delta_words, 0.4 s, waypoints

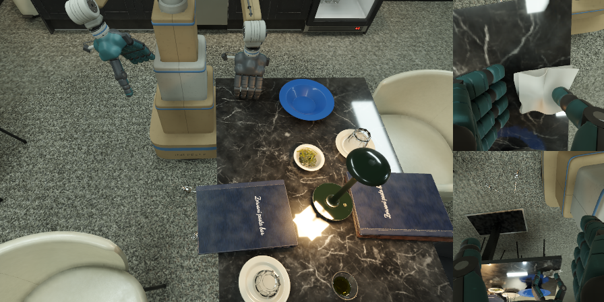R -339 749 799, 37 93 -4, 11 0 99, 156, tips 0 -96 181, 43 93 184, 14 93 184, -14 93 184, -43 93 184. L 111 862 854, 0 100 1, 8 -1 100, 75, tips 0 54 180, 43 -48 183, 14 -48 183, -14 -48 183, -43 -48 183. Camera 1630, 2 86 51, 100 -2 0

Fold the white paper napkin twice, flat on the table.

R right 0 tipleft 1t500500500i500500500m500500500r500500500l500500500 L up 9 close 17t500489500i500509500m500509500r500509500l500509500
